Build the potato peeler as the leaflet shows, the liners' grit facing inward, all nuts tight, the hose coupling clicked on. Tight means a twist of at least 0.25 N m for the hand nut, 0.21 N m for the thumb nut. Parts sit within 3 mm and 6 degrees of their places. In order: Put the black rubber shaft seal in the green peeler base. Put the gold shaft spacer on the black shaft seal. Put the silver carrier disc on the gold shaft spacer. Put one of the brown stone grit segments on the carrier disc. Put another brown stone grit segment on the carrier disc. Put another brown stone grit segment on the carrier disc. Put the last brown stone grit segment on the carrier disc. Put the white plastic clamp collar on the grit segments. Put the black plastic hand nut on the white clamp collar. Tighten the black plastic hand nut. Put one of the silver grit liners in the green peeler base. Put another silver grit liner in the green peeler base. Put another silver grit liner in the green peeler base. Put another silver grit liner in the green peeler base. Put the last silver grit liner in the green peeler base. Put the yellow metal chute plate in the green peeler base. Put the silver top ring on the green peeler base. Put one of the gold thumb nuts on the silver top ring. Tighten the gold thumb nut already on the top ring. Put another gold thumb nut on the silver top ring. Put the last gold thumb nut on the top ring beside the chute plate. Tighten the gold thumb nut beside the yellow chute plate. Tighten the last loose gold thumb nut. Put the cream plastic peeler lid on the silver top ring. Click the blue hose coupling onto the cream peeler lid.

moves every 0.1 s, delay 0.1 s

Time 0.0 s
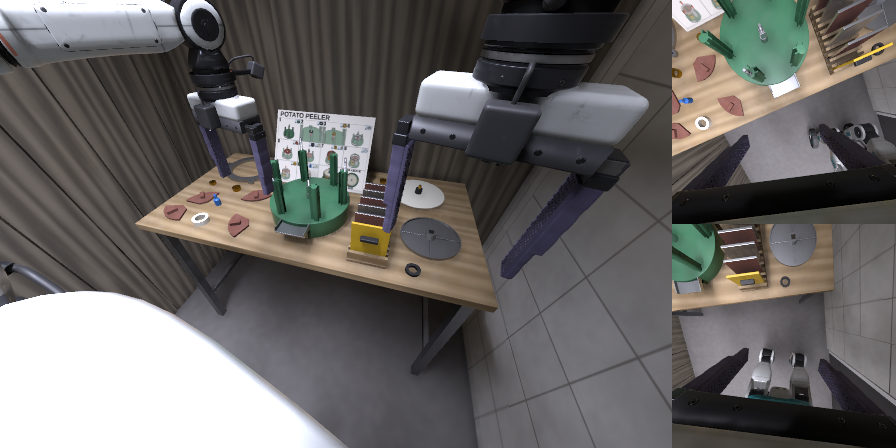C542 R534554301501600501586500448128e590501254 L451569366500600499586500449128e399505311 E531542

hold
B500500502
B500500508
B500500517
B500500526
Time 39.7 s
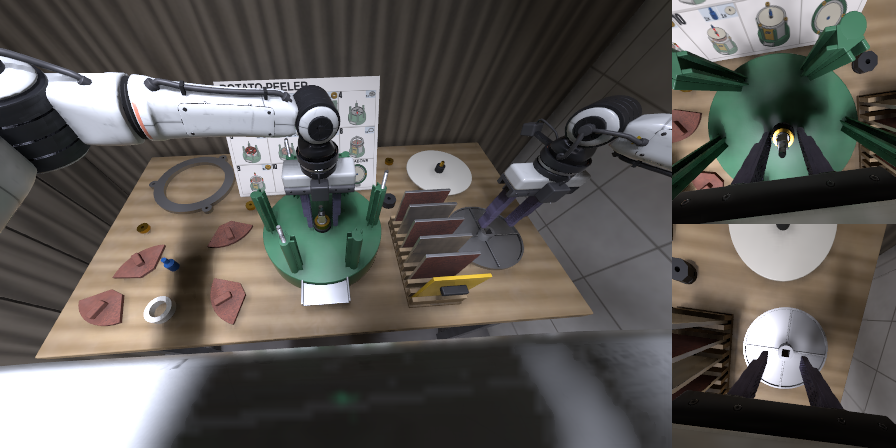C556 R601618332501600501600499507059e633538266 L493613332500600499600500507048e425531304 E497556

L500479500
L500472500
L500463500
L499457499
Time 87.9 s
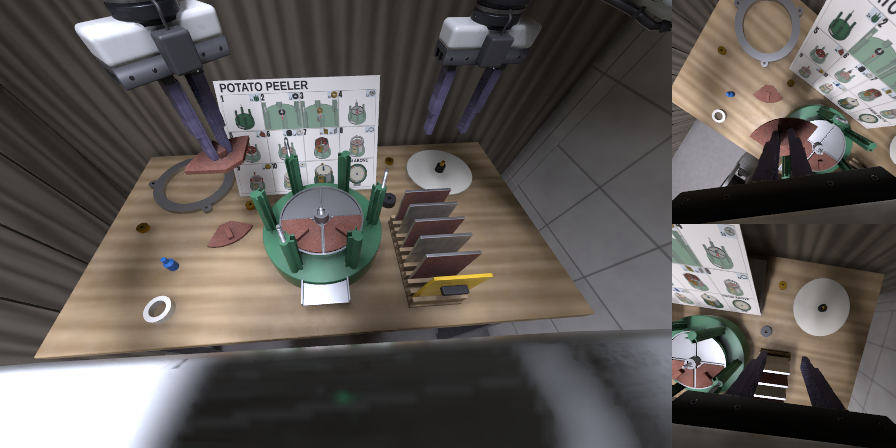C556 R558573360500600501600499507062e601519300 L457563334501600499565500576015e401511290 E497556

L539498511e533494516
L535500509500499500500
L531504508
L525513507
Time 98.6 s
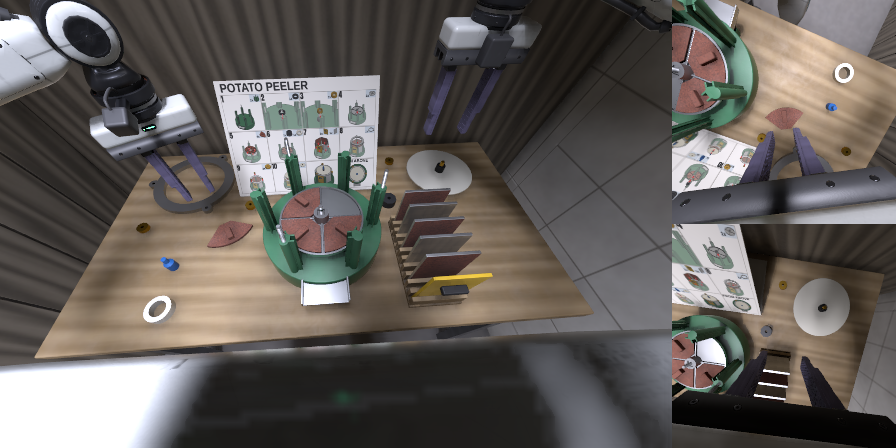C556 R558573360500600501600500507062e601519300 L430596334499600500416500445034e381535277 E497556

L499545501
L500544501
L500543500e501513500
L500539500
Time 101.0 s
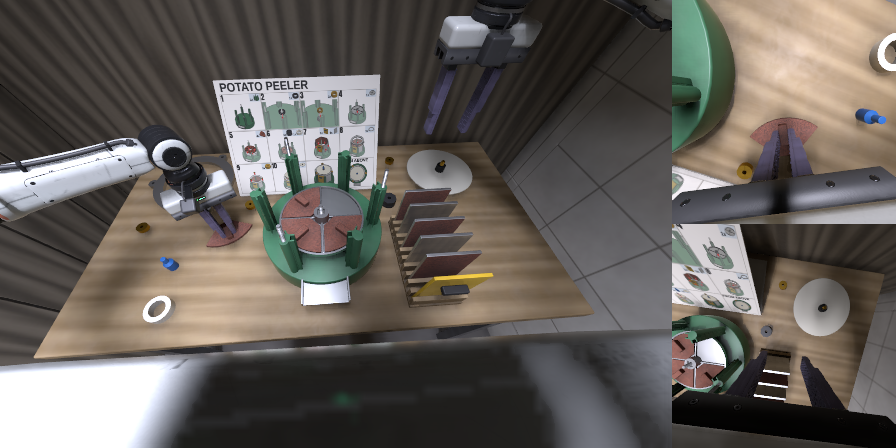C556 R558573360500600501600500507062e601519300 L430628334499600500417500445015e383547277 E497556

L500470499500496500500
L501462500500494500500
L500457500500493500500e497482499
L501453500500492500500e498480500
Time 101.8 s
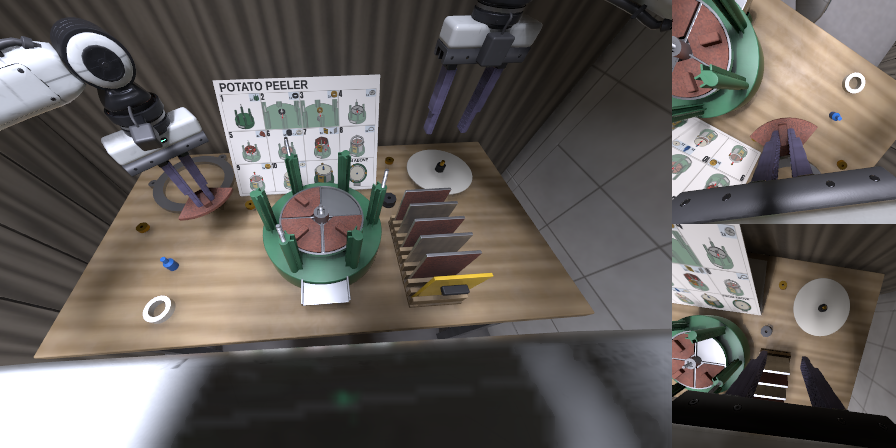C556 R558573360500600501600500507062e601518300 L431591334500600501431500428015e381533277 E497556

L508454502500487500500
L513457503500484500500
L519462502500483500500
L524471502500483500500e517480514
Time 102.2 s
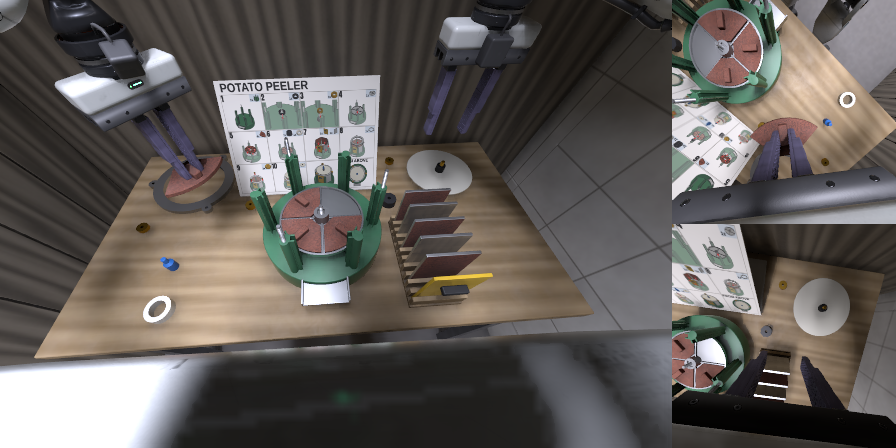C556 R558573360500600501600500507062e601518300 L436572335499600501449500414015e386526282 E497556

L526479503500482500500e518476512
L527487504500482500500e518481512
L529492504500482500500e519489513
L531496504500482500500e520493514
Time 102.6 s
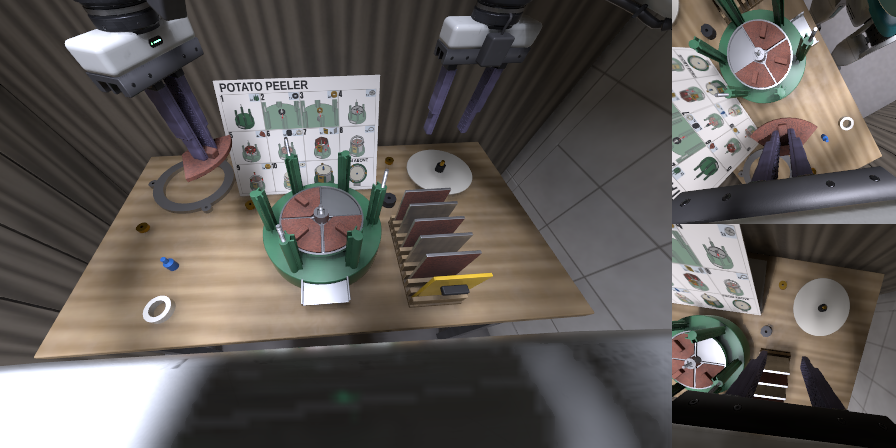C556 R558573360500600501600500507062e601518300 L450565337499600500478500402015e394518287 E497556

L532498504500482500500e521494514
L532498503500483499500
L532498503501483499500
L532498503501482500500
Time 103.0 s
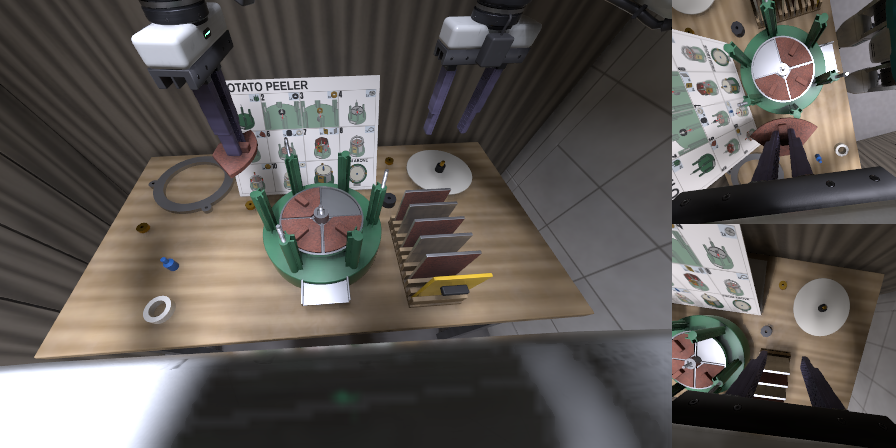C556 R558573360500600501600500507062e601518300 L462565338499600500501500400015e403516293 E497556

L531497503500482500500
L532498503500482500500
L532498503500482500500
L531498503500482499500e526492507
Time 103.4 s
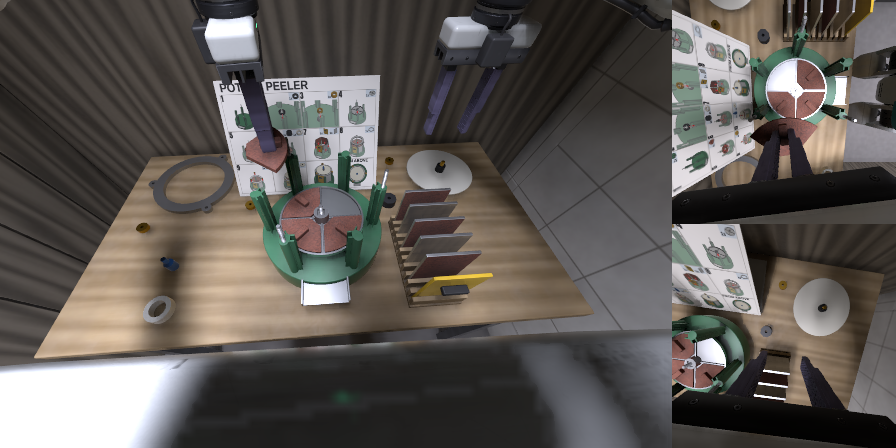C556 R558573360500600501600500507062e601518300 L476564340499600499529500404015e415514298 E497556

L530498502501482499500
L530497503501482500500
L530497503500483500500
L529498503500484500500
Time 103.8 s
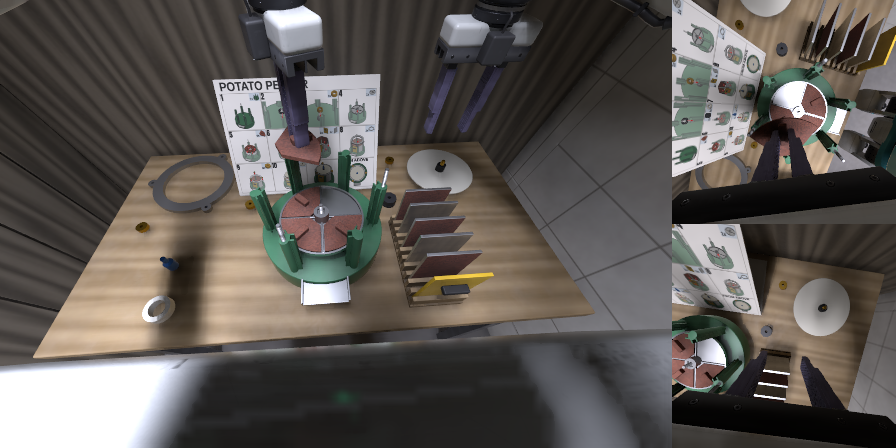C556 R558572360500600501600500507062e600518300 L489563341499600499554500416015e427510301 E497556

L526499503500485499500
L523500503500487499500
L521504502501489500500
L518513502501490500500
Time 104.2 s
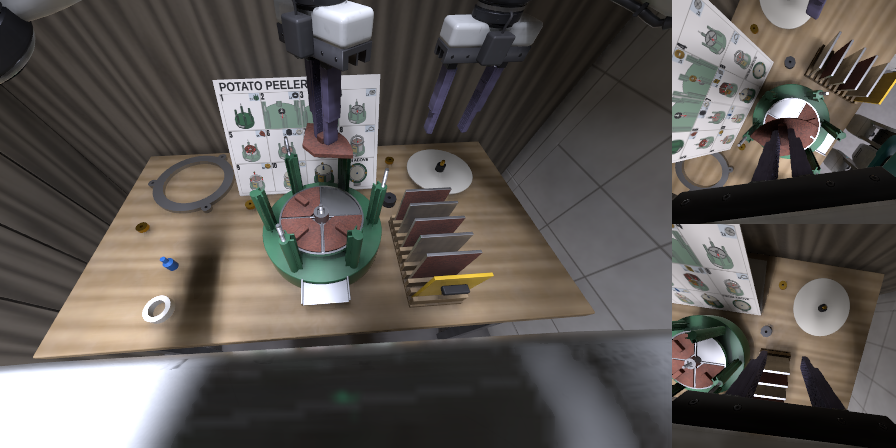C556 R558572360500600501600500507062e601518300 L500563343499600499570500428015e437510302 E497556

L514522501500492500500e510507503
L508529501500495500500e504510504
L503531501e498513504
L501533500e496516504
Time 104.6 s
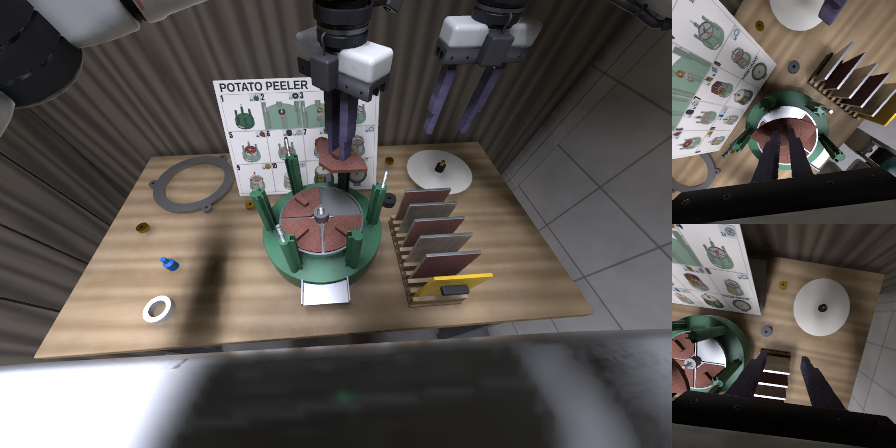C556 R558573360500600501600500507062e601518300 L504576343499600500575500434015e440515304 E497556

L500533500e496520504
L500534500
L500534500
L500533499
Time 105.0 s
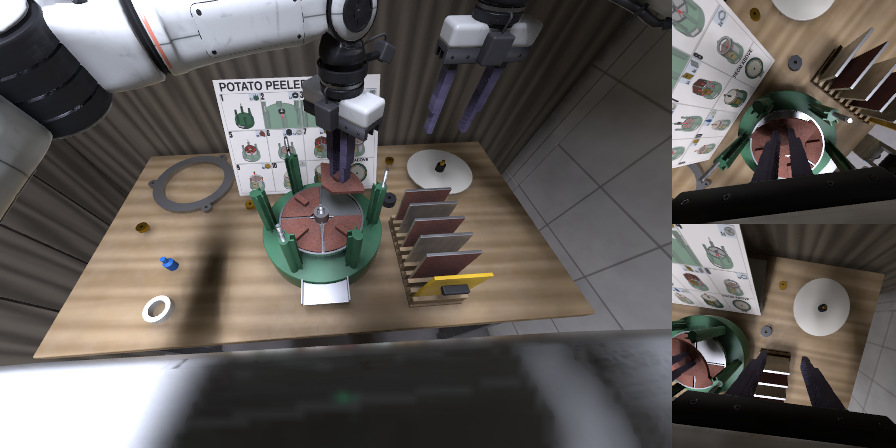C556 R558572360500600501600500507062e601518300 L504590343499600500575500434015e438524305 E497556

L499531499
L499525500
L499520500
L500514500
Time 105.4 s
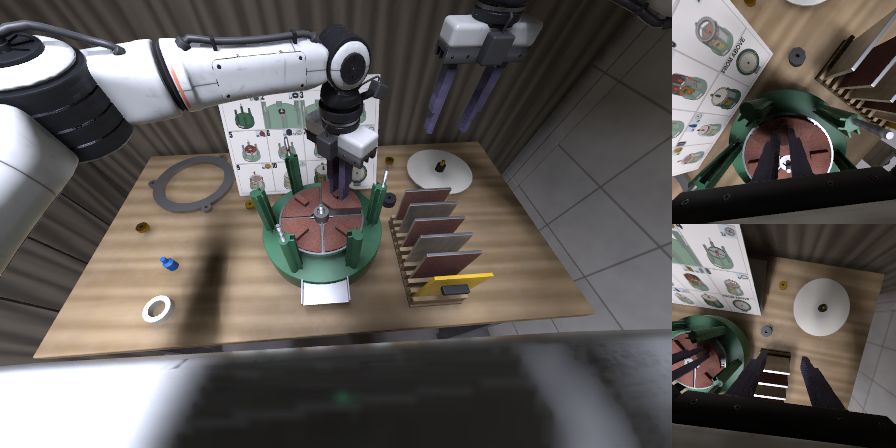C556 R558572360500600501600500507062e601518300 L504602343499600500575500434015e438530306 E497556

L500509500
L500504500
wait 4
L500501501
L500501502500499500500
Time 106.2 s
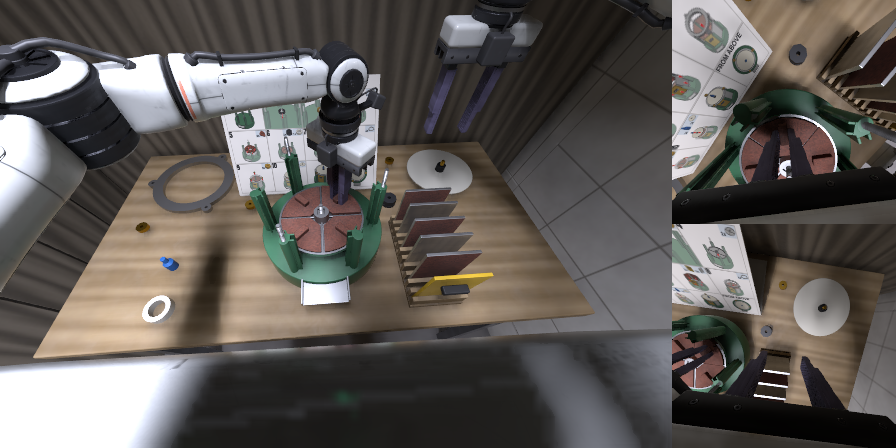C556 R558572360500600501600500507062e601518300 L504604343500600499575500434015e438532306 E497556

L500502502
L501504501
L501503500
L500503500
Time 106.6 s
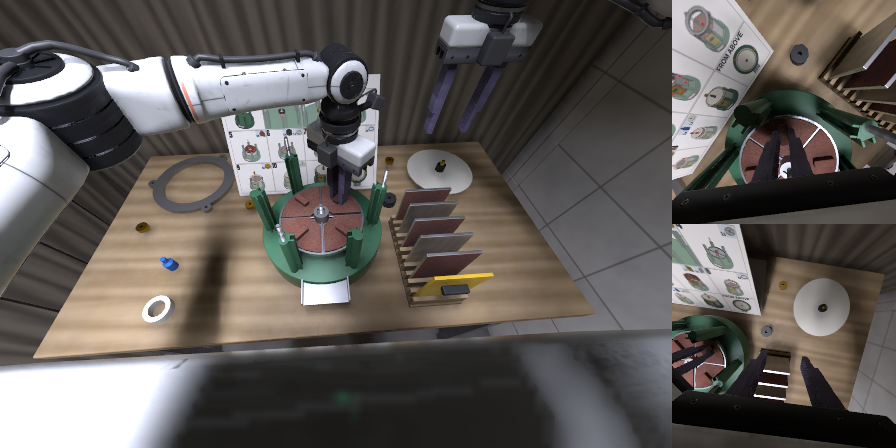C556 R558573360500600501600500507062e601518300 L504606343499600499576500435015e438532306 E497556

hold
hold
hold
L500502500500500500519
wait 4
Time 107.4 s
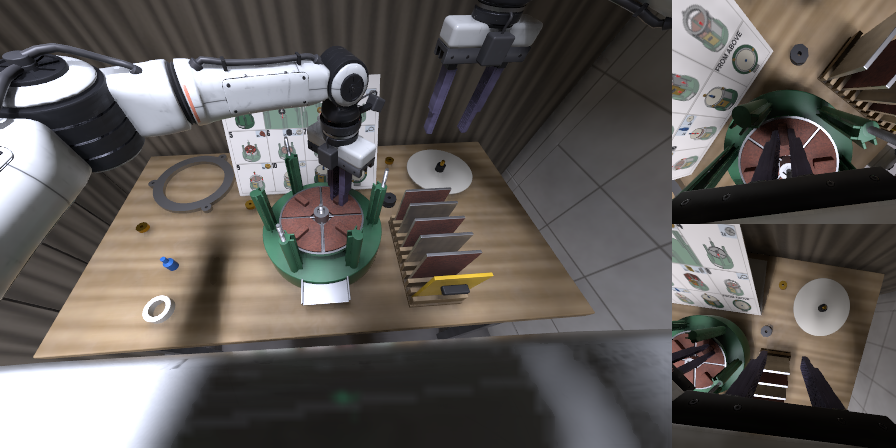C556 R558572360500600501600500507062e601518300 L504606344499600499576500435023e438533306 E497556

hold
hold
hold
L500496499
L500489499e500491500
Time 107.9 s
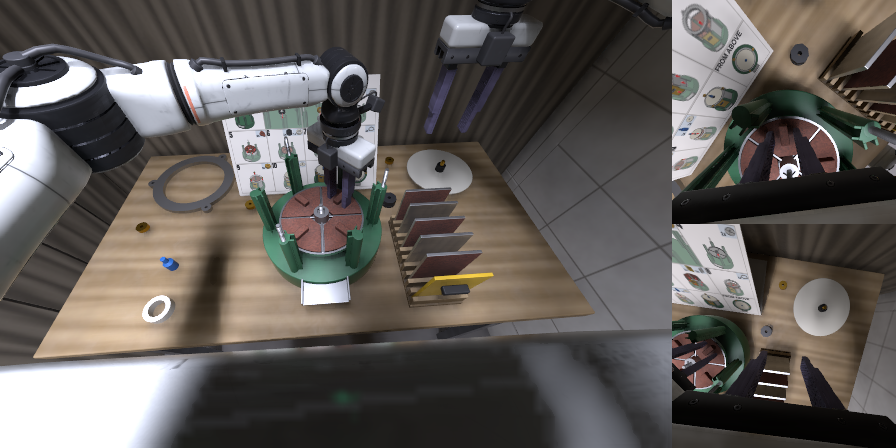C556 R558572360500600501600500507062e601518300 L504606343500600499576500435034e438532306 E497556

L500479501e499486499
L499471502e500484499
L499464501e501482498
L500458501e503479498
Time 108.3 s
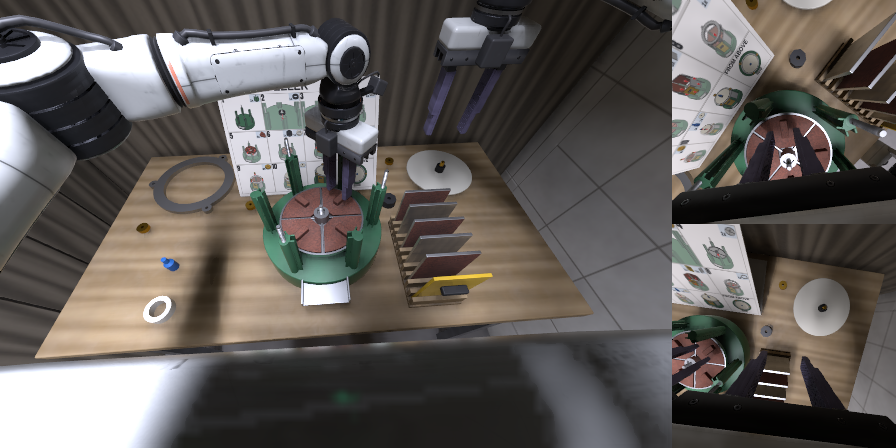C556 R558573360500600501600500507062e601518300 L503594344500600500576500435034e438526306 E497556

L502456500e505479497
L502458500e506479496
L499461498e503481496
L495462496500499500540e498481496
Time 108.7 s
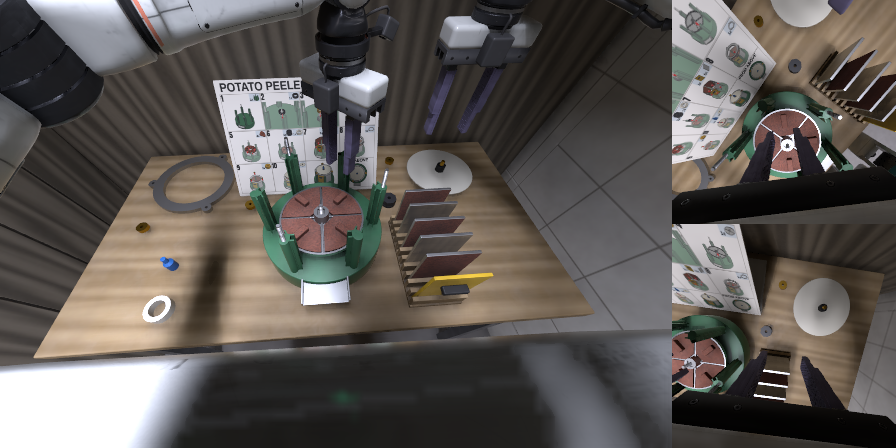C556 R558573360500600501600500507062e600518300 L504575343500600500576500435034e439517304 E497556

L487468492500498500540e489484495
L479475489500497500540e480487494
L473484485500495500539e471492494
L469492482499494500500e465496494
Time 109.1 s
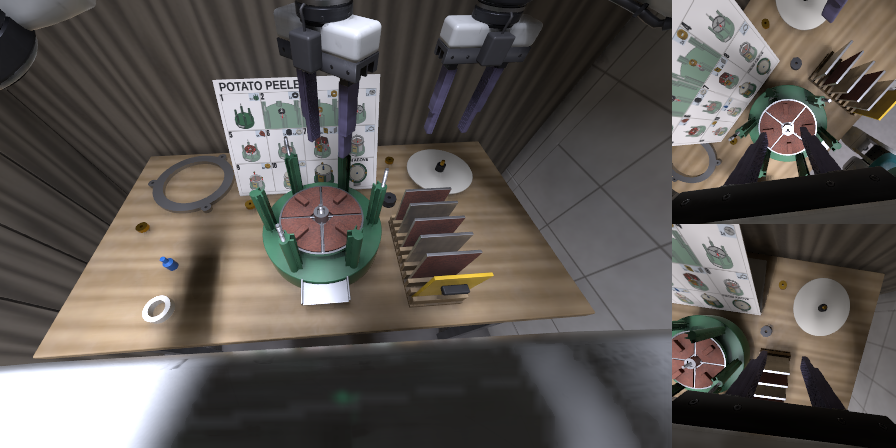C556 R558572360500600501600500507062e600518300 L495563339500600500579500439075e430510301 E497556

L465499479499494500500e461499492
L462503478499494500500e458501488
L460505477499493500500
L459505476499492501500
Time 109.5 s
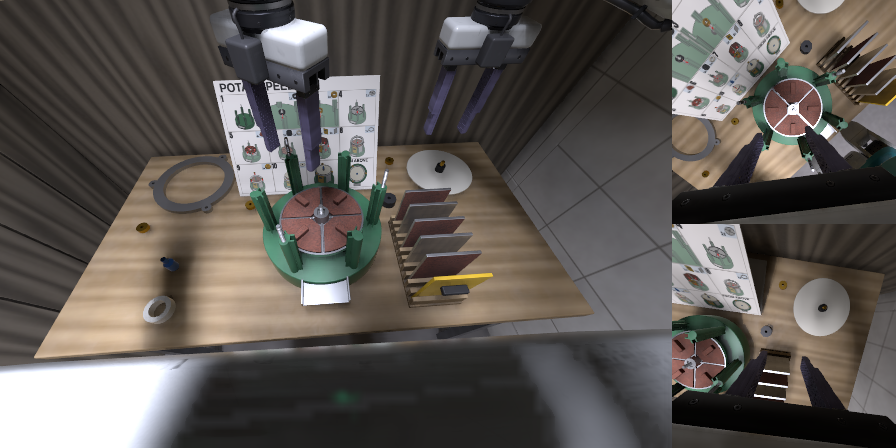C556 R558573360500600501600500507062e601518300 L479564329500600500585500447076e412511296 E497556

L458505474499492501500
L458506474499493500500
L458506474499493500500
L457505474499492500500e462506469
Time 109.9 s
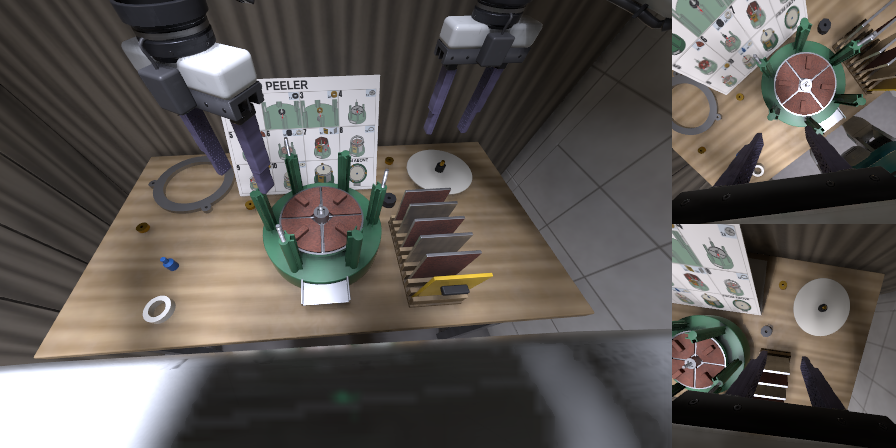C556 R558573360500600501600500507062e601518300 L461567318500600500590500457076e393514286 E497556

L456505475499492501500e463506466
L456505476499492501500e466509464
L457504476499492500500e469511462
L457504476499493500500e472512459
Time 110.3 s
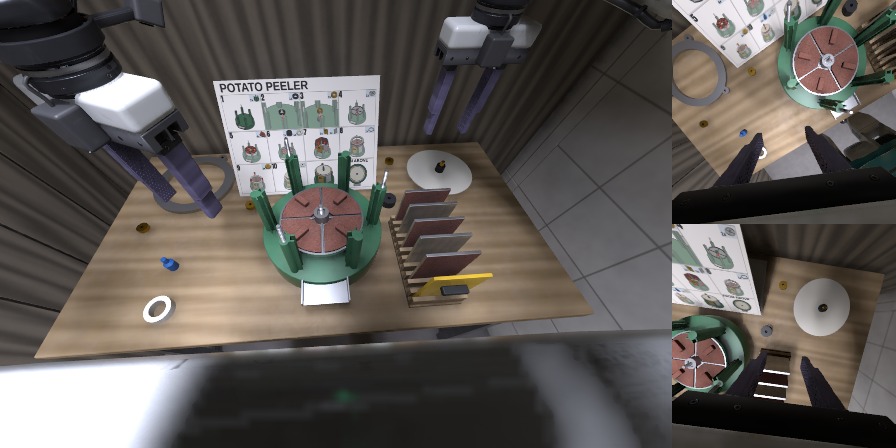C556 R558573360500600501600500507062e601518300 L441569307501600500595500468076e378519269 E497556

L457504475499493501500
L457505474499492501500
L457508475499493501500
L458513476499493501500
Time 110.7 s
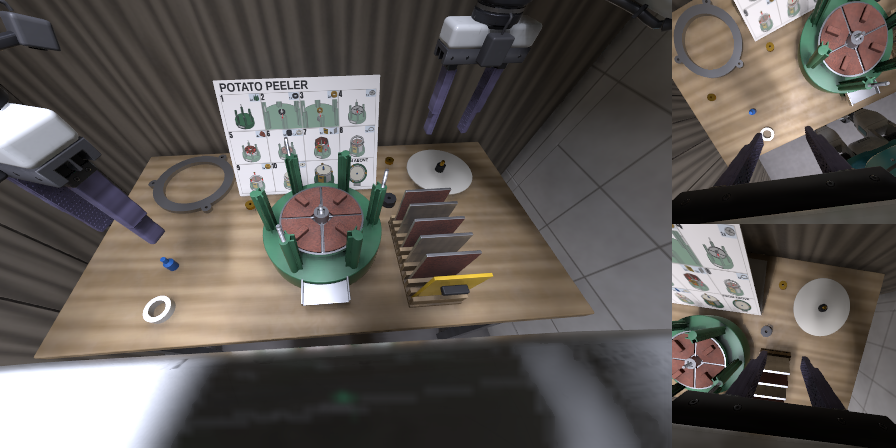C556 R558573360500600501600500507062e601518300 L422571296500600500598500479076e367526248 E497556

L462520478500493500500
L466528480500494500500
L473536483499496501500
L480542487499497501500
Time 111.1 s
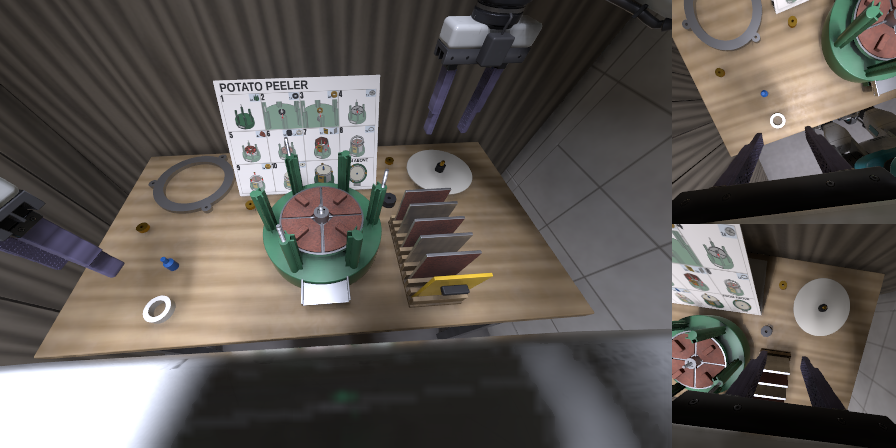C556 R558573360500600501600500507062e601518300 L408583287501600499599499488076e364534228 E497556

L487545493500498501500
L493546497
L497545499500499500500
L499544499
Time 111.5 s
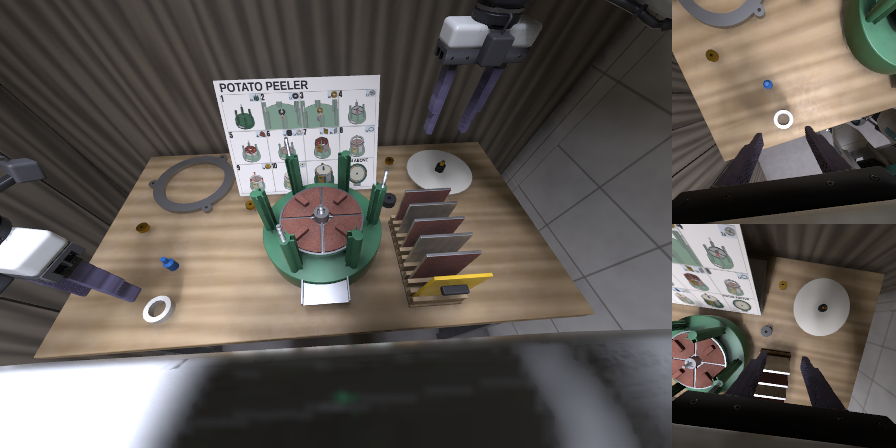C556 R558573360500600501600500507062e601518300 L404604285500600499599500490076e365536221 E497556

L499543499
L499541500
L500537501
L501532501
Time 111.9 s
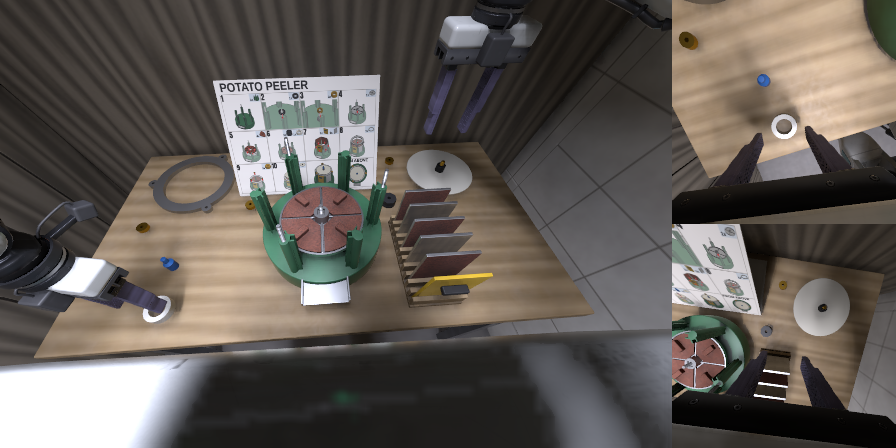C556 R558573360500600501600500507062e601518300 L403622285500600498599499490076e364536223 E497556

L501525501
L500520500
L500515500
L500509500
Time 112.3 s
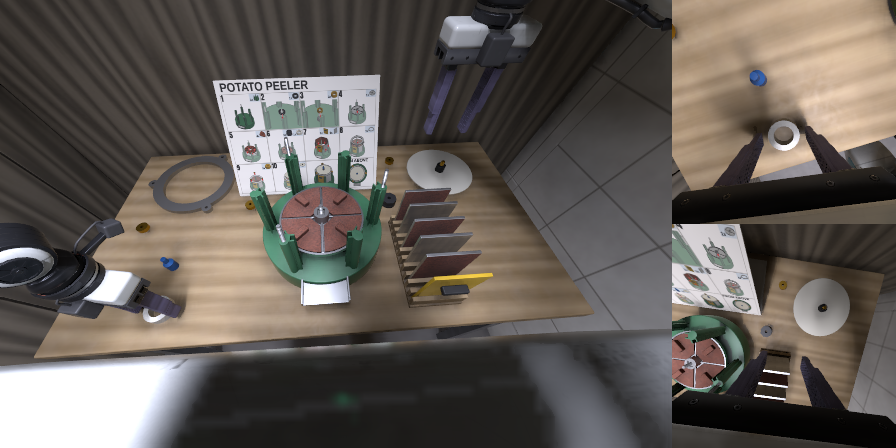C556 R558573360500600501600500507062e601518300 L404631285500600499600500490076e364537227 E497556

L500504501
hold
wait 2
L500500500500500500460
L500500500500500500460
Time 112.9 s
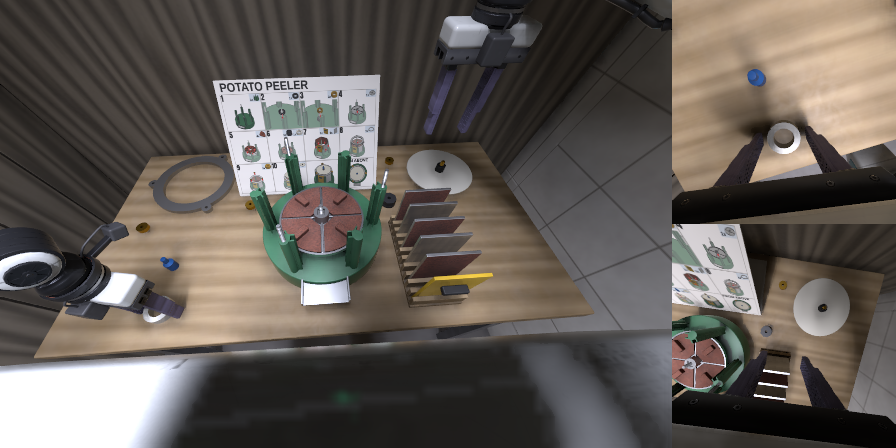C556 R558573360500600501600500507062e601518300 L404632285500600499600500490076e364537227 E497556

L500500500500500500460
L500500500500500500460
L500500500500500500490
L500500500500500500490
L500500500500500500490
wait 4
L500494500
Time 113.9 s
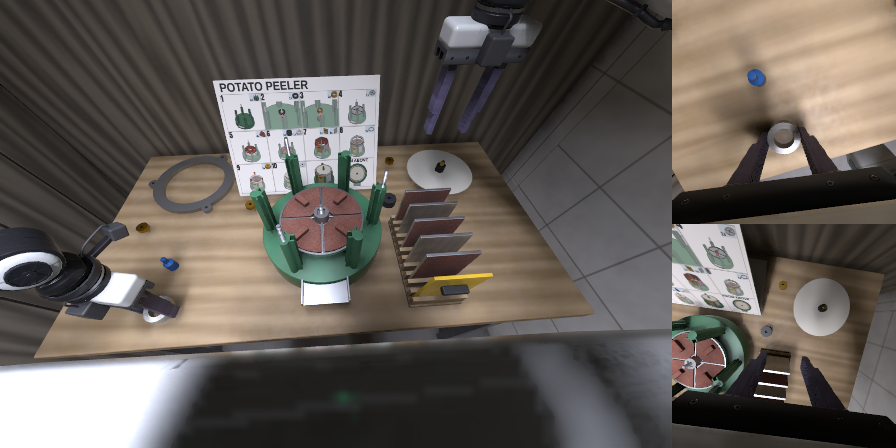C556 R558573360500600501600500507062e601518300 L404632285500600499600500490055e364537227 E497556

L500487501
L500478501
L500470500
L500462499
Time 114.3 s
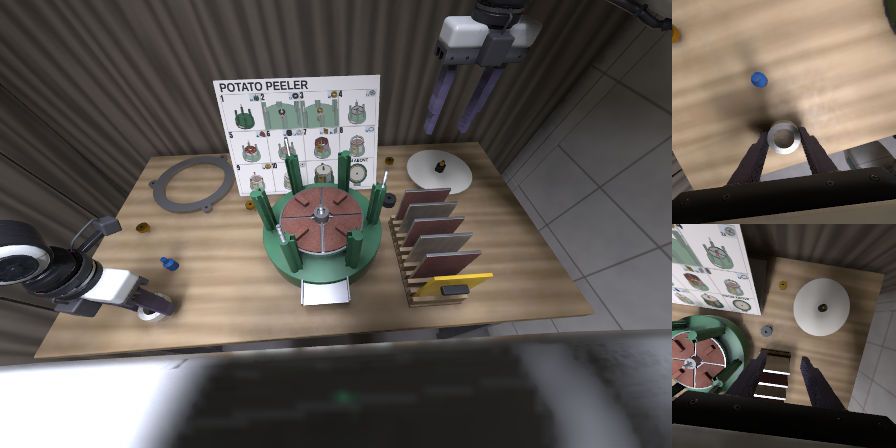C556 R558573360500600501600500507062e601518300 L404625285500600499600500490055e364536224 E497556

Re500499500 L500455499e501502488
L499451500500500500500
L499449500
L501448501
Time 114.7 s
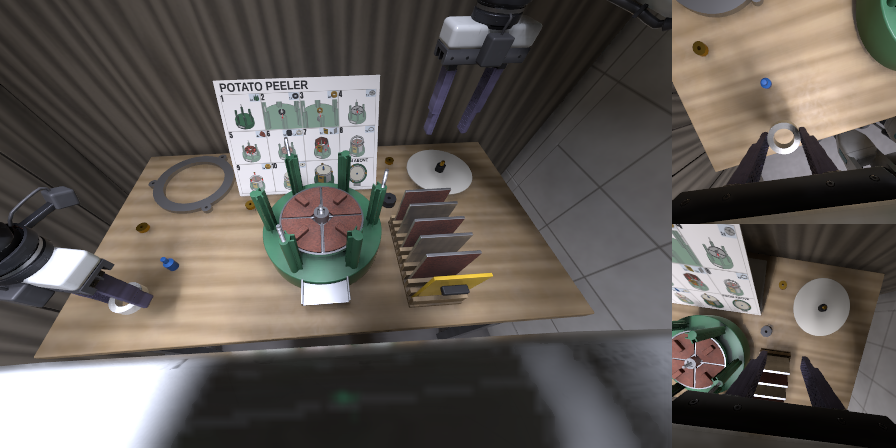C556 R558573360500600501600500507062e601518300 L403605285500600500600500490055e365537219 E497556

L504448503
L509450506
L514453509499499500500
L523457513
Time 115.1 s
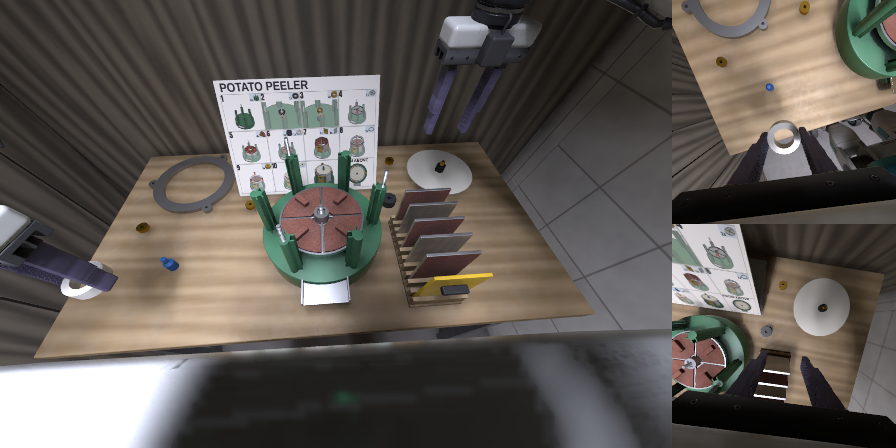C556 R558573360500600501600500507062e601518300 L406583287500600500600500490055e364534228 E497556

L531462516500498500500
L538471519500498500500e509475549
L542480521500498500500
L544489523500497500500
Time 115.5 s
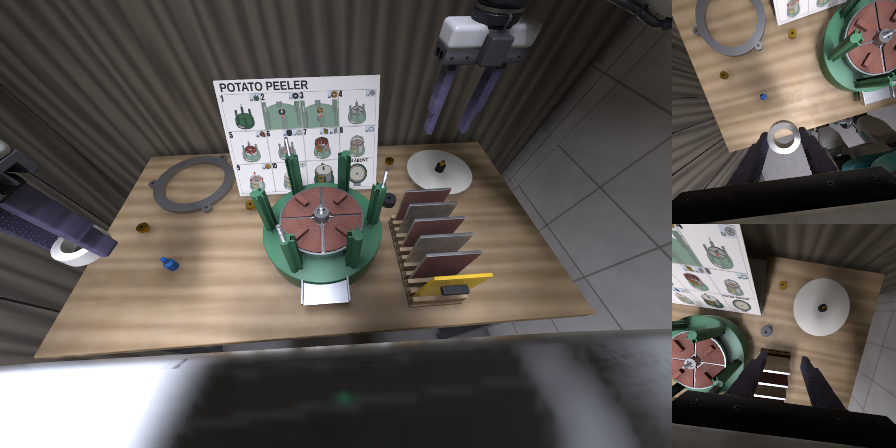C556 R558573360500600501600499507062e601518300 L420568294499600500600501493055e368524249 E497556

L546495524500497499500
L546498525500498499500
L546498525501498499500
L546498526501497499500
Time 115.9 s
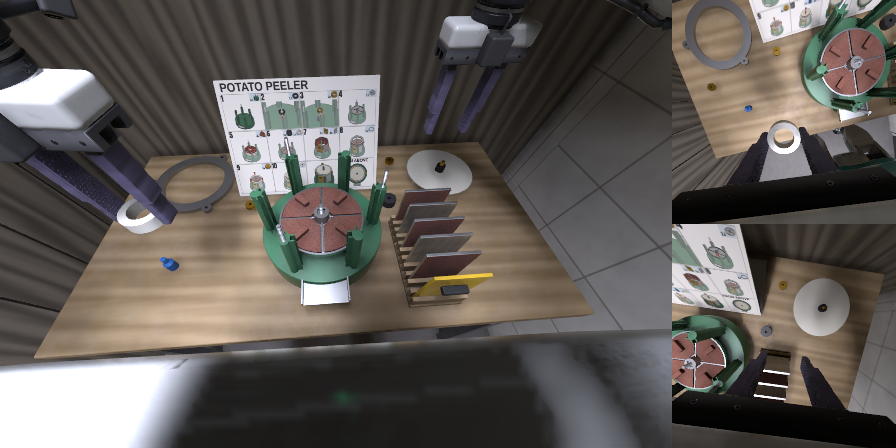C556 R558573360500600501600499507062e601518300 L440565304499600499600501497055e379516271 E497556

L546499526501497499500e534486537
L546500526501498499500e537487534
L546499526501498499500e539490531
L546498524501497499500e541492528
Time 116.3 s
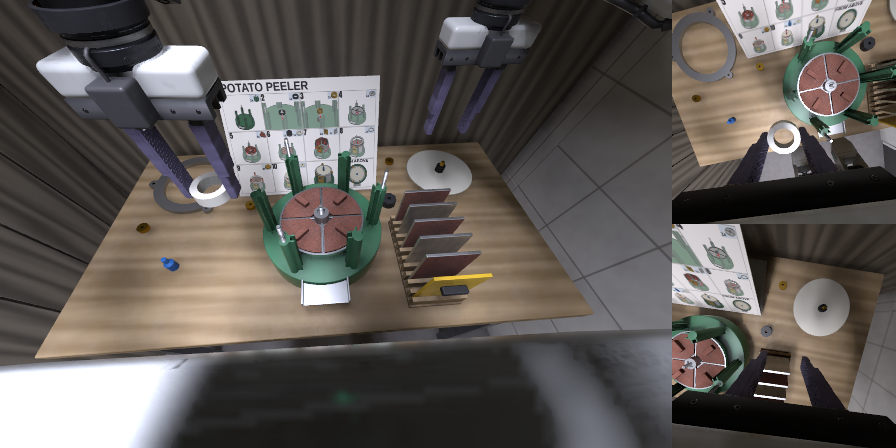C556 R558573360500600501600500507062e601518300 L460565316499600499600501501055e396511287 E497556

L546498523501497499500e541493525
L542499521501498499500e539495520
L537500520501498500500
L533503519501498500500
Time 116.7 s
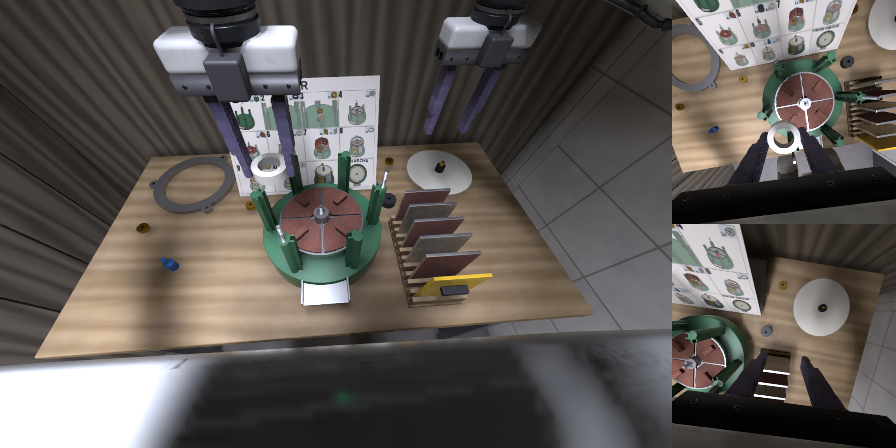C556 R558573360500600501600500507062e601518300 L479564325500600499600500505055e414509296 E497556

L530507516
L523517512501499499500
L517525509
L510531505
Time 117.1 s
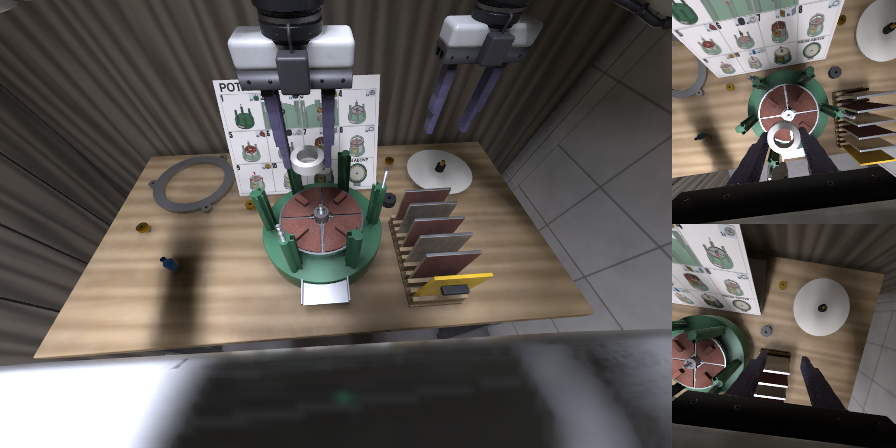C556 R558573360500600501600500507062e600518300 L491569331500600499600500507055e424512301 E497556

L505534501e501513504
L502535500e498513503
L500535500
L499534499
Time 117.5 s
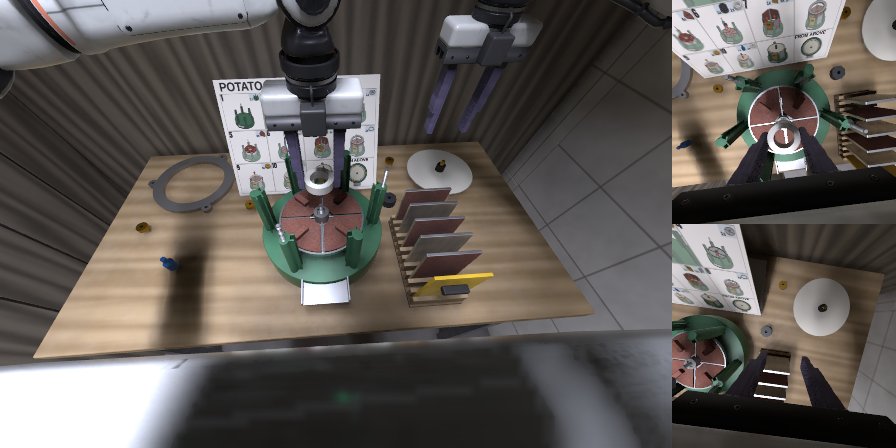C556 R558573360500600501600500507062e601518300 L493584332500600500600500507055e424518302 E497556

L499531499500499500500
L499526500
L500522500
L500516499
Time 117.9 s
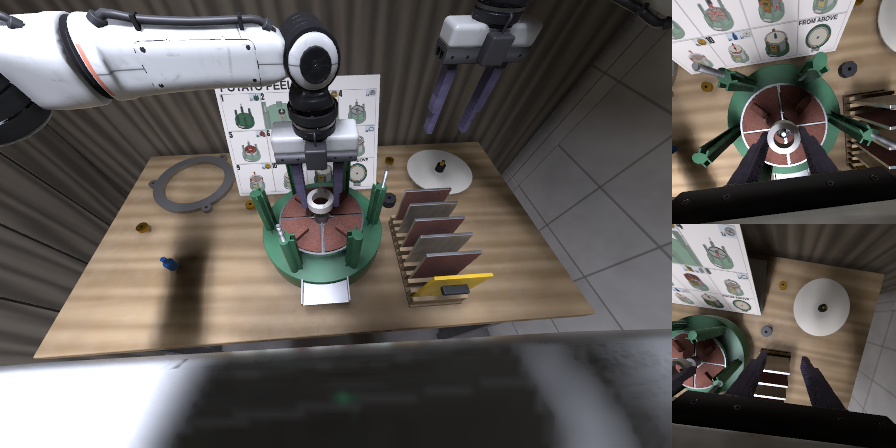C556 R558573360500600501600500507062e601518300 L493597332500600499600500508055e424525303 E497556

L500511500
hold
hold
hold
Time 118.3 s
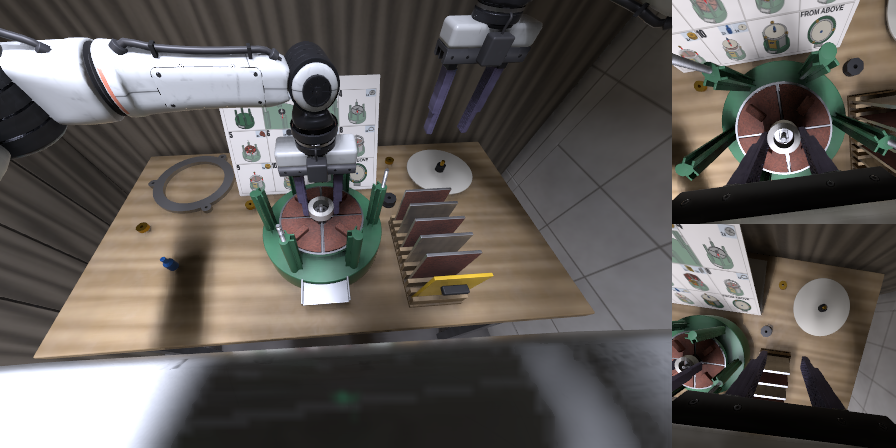C556 R558573360500600501600500507062e601518300 L493601332500600500600500508055e424526304 E497556

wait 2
L499501500
L499502501
L500504500
L500505500
